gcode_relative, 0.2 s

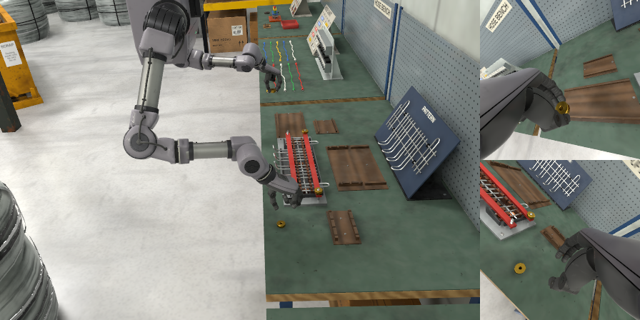R 376 -398 140, 0 -1 -100, 97 26 0, 40, tips 15 20 124, 23 74 126, 5 75 125, -11 40 66, -27 38 59. L 360 439 193, 0 0 -100, -87 -50 0, 22, tips 15 -26 124, 22 -63 125, 5 -64 125, -12 -43 56, -28 -40 51. Base. Camera 341 -1437 955, -8 85 -52, 100 5 -7

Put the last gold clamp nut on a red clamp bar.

T1 G91 G1 X4.9 Y13.8 Z-18.5 A0.4 B-0.1 C15.7 S40.1
T2 G91 G1 X0.0 Y0.0 Z0.0 A0.0 B0.0 C0.0 S7.6
T2 M100 (thumb) 0.9 -0.8 -0.8
